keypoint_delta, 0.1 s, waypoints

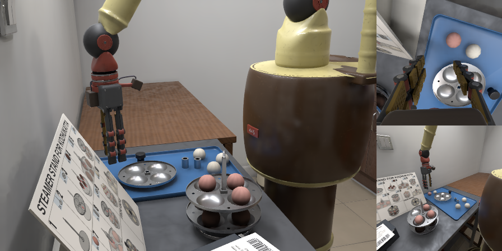R -203 354 880, 1 100 0, -51 1 86, 54. Camera 490, -1 31 95, 100 2 0

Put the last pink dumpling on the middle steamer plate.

R453556518500500502496500498
